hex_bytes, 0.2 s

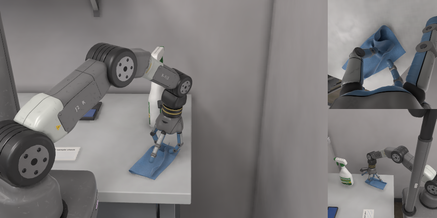R -10 651 1037, -16 98 7, 89 18 -43, 30, tips 0 -22 123, 96 0 109, 0 21 123, -96 0 109. Camera 675, -1 45 89, 100 2 0

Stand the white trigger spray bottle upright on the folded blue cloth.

80D83772B800800800C35800800800800800800800800800800800800
